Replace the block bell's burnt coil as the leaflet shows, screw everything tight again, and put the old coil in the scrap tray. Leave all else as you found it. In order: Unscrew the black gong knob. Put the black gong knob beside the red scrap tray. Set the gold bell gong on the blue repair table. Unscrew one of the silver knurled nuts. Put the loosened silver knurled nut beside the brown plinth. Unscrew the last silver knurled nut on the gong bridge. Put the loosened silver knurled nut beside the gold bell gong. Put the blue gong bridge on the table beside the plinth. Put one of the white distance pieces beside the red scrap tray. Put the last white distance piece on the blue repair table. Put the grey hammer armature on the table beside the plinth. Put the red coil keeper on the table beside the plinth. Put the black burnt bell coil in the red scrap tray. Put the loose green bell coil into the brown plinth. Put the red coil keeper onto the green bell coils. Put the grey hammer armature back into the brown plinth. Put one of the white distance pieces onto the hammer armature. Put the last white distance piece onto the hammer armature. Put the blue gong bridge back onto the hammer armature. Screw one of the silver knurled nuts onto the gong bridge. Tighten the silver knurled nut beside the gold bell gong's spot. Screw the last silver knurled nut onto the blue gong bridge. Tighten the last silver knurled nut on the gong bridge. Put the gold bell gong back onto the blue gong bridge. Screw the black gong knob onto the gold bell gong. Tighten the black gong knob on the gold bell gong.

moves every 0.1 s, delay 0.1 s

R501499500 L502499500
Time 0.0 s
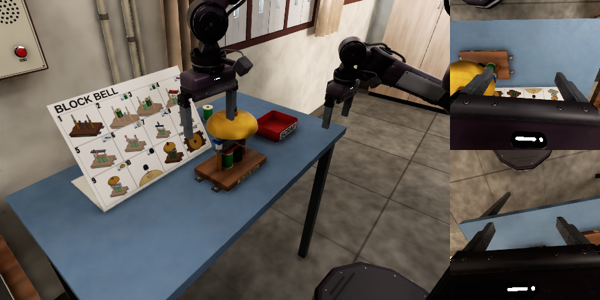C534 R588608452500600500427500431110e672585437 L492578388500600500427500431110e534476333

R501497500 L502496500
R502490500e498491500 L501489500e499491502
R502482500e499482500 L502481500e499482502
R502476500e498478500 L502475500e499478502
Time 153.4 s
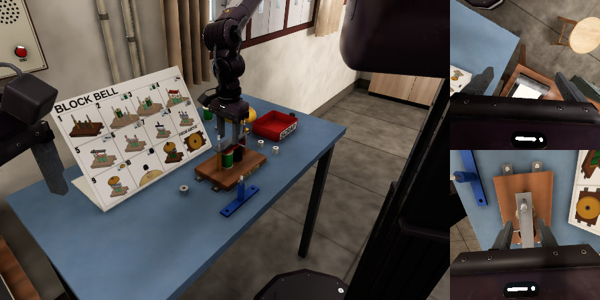C534 R503612431500600500424500565043e534504486 L446559300500600500471500404110e509456273

hold
R501505501
R500509502
R501509501
R501506500
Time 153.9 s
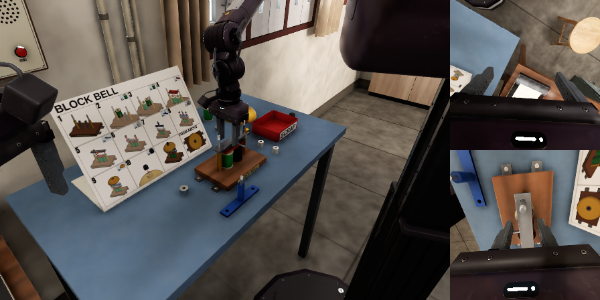C534 R502614431500600500424500565043e534505485 L446559300500600500471500404110e509456273

R501503501
hold
hold
R502499501500500500473
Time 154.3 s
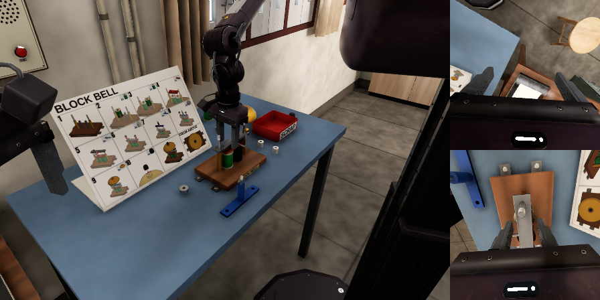C534 R502616431500600500424500565043e534506485 L446559300500600500471500404110e509456273

hold
hold
R501500500
hold
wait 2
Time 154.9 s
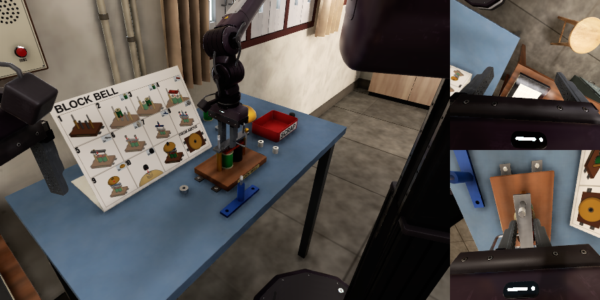C534 R502616431500600500424500565026e534506485 L446559300500600500471500404110e509456273

hold
R502498501
R502490501
R501481501
R501476501
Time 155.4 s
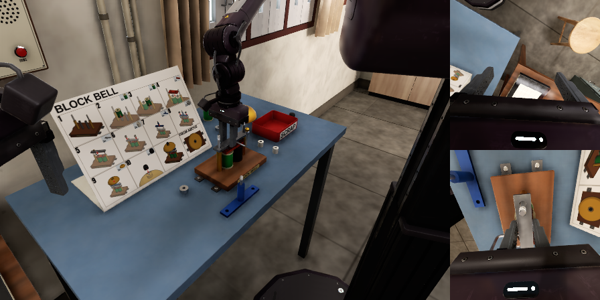C534 R502615431500600500424500565025e534505485 L446559300500600500471500404110e509457273

R501474501
R501476501e499484502
R501480500e498487500
R500488500
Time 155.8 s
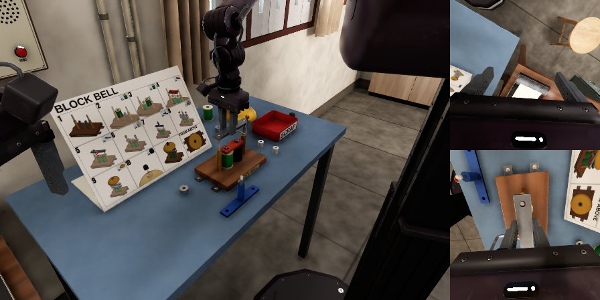C534 R502605431500600500424500565025e535499487 L446559300500600500471500404110e509456273

hold
hold
hold
R502499501
hold
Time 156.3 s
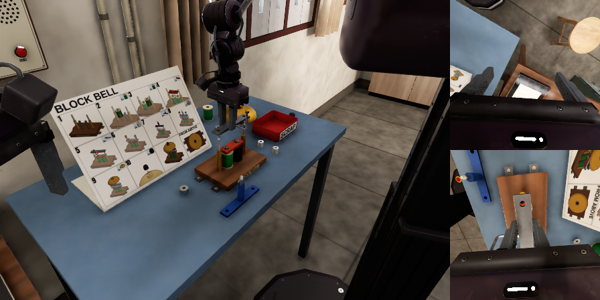C534 R502602431500600500424500565025e535498488 L446559300500600500471500404110e509456273

R504495500
R508488500
R517490500
R530503500
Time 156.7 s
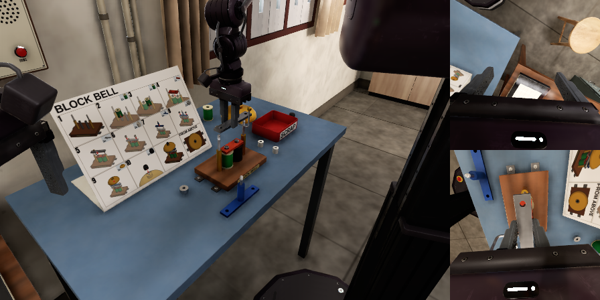C534 R504599431500600500424500565025e536497488 L446559300500600500471500404110e509456273

R540517499
R544524498
R545529498
R542532497
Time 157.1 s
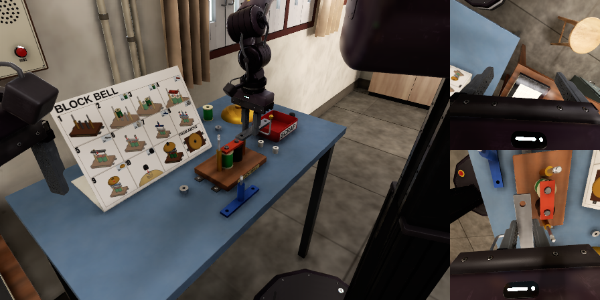C534 R521607430500600500424500565025e541501492 L446559300500600500471500404110e509456273

R538536498
R532539499e507522498
R524541500e509525497
R516542499e511529495
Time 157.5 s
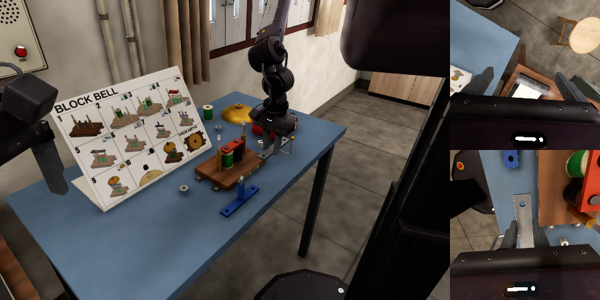C534 R536624429500600500424500565025e545511492 L446559300500600500471500404110e509456273

R509536500
R504523501
R502513501
R501509500
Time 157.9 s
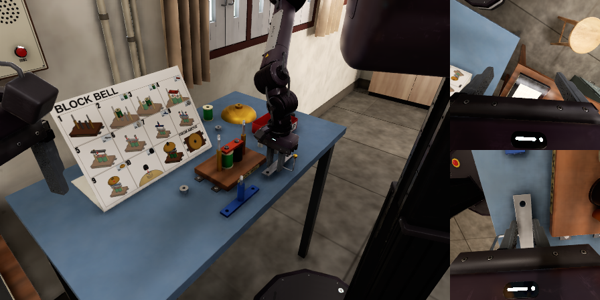C534 R539638429500600500424500565025e548521490 L446559300500600500471500404110e509456273

R501507500500500500518
hold
hold
hold
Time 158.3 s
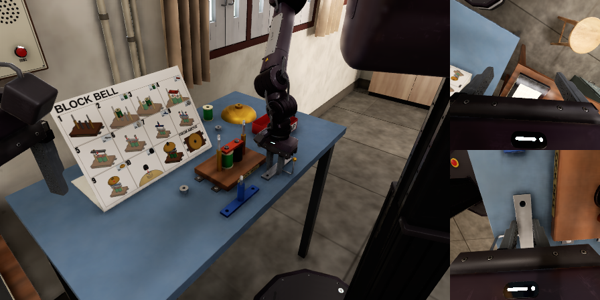C534 R539640429500600500424500565025e548523489 L446559300500600500471500404110e509456273

hold
hold
hold
hold
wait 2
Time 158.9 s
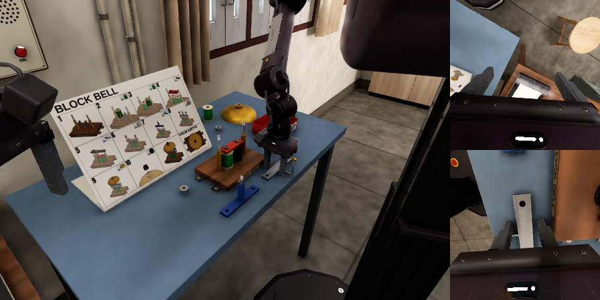C534 R539640429500600500424500565043e548523488 L446559300500600500471500404110e509456273

hold
R501488501
R501475500500503500504
R500468500500517500500
R497465501500533500500
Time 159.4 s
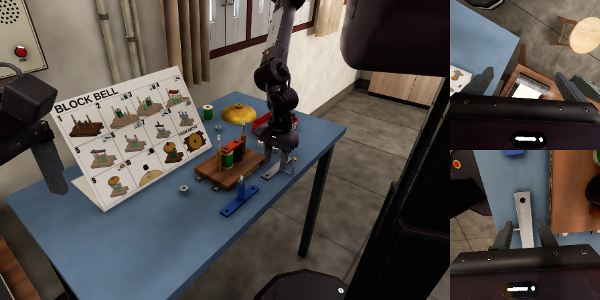C534 R539633429500600500428500569043e549520490 L446559300500600500471500404110e509456273

R491465503500545500500
R485466504500552500500e505491507
R479468504500554500500
R473470505500554500500
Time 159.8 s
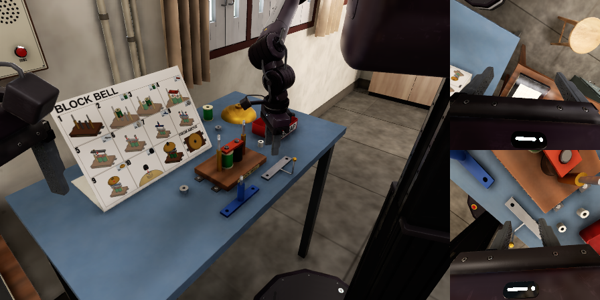C534 R534618430500600500489500599047e553516495 L446559300500600500471500404110e509456273

R470473506500554500500
R469475506500554500500
R470479505500555499500e485489496
R472484505500554499500e481484495
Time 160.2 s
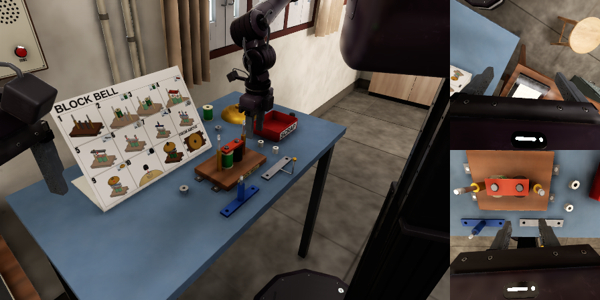C534 R520606432500600500565501576047e552514495 L446559300500600500471500404110e509456273

R475491505501553500500e482486494
R479498503500551500500e487495493
R483504503500548500500
R488510503500545500500
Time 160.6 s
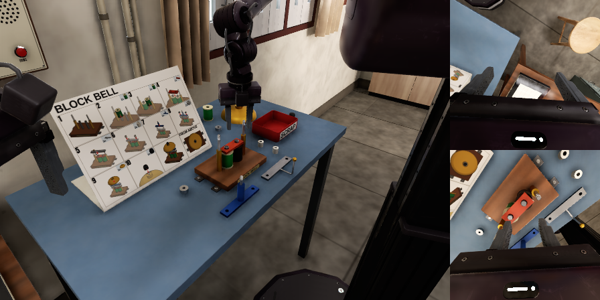C534 R509604434500600500600500507047e545509493 L446559300500600500471500404110e509456273

R492518503500547500500
R495524502500547501500
R498525501500533501500
R499521501500516500500
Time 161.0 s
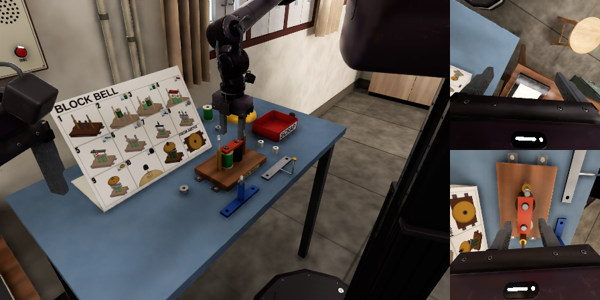C534 R505612435500600500581500442047e546516491 L446559300500600500471500404110e509456273

R501512501500506500500
hold
hold
hold
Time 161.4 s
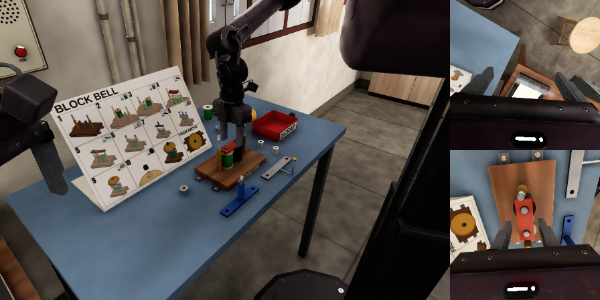C534 R505617435500600500576500435047e546519489 L446559300500600500471500404110e509456273

hold
R501504500
R502508500
R502509500
R501507500
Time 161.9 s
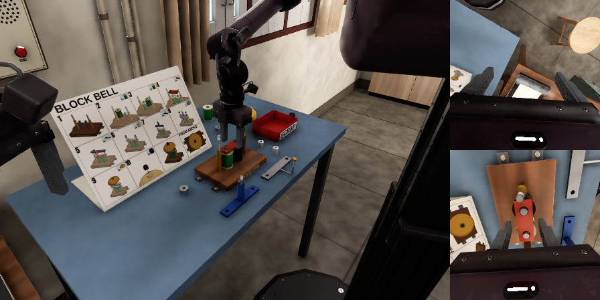C534 R505619434500600500576500435047e546520489 L446559300500600500471500404110e509456273

Re496499498
hold
hold
R502499501500500500473
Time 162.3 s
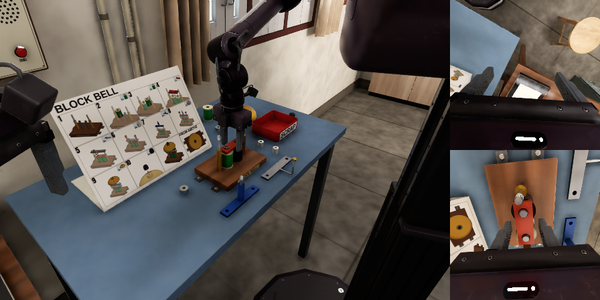C534 R505621434500600500576500435047e545520489 L446559300500600500471500404110e509457273

hold
hold
hold
hold
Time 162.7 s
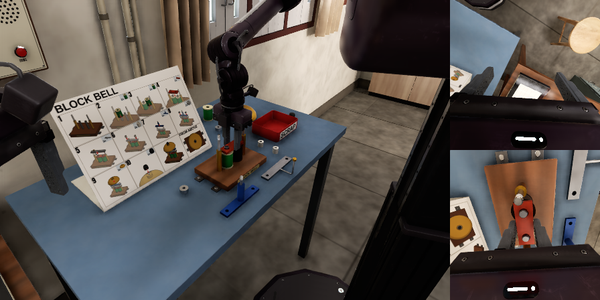C534 R505621434500600500576500435029e545520489 L446559300500600500471500404110e509456273

hold
hold
R501495501
R501489501
R501488500
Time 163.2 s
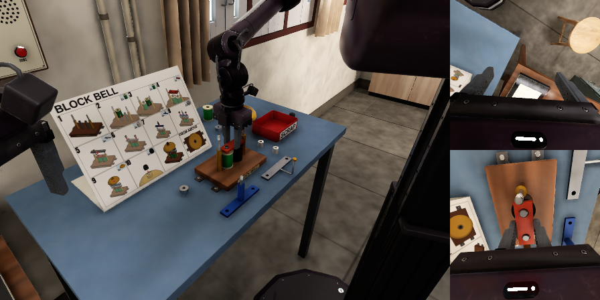C534 R505619434500600500576500435029e545520489 L446559300500600500471500404110e509456273

R502490501
R501494501
hold
R501499500
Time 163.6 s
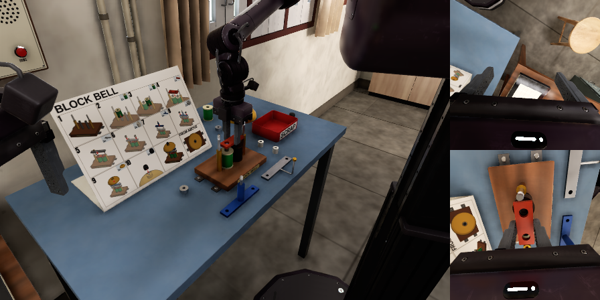C534 R505616435500600500576500435029e546518490 L446559300500600500471500404110e509456273

hold
R501497501
R501486501
R501472500
R501460502e494473506
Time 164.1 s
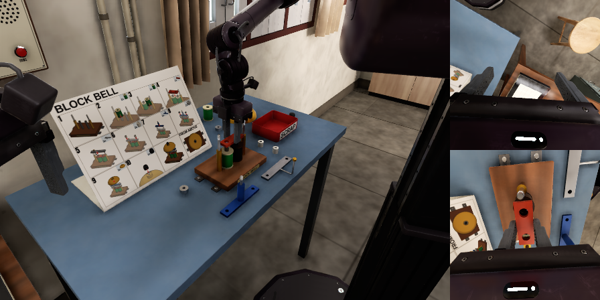C534 R505613435500600500576500435029e546517490 L446559300500600500471500404110e509457273

R501454505500500500500e491457508
R501456510e497458509
R501463516
R500480525
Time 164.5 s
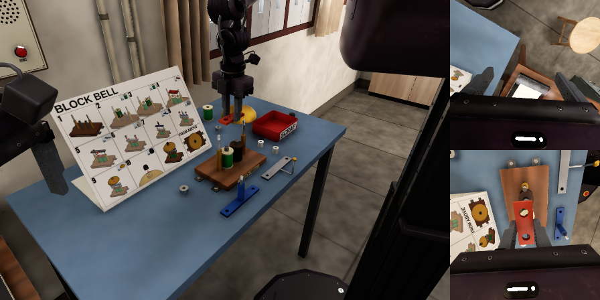C534 R505595436499600500576500435029e545502494 L446559300500600500471500404110e509456273

R499499533
R499517538
R498529541
R498534540
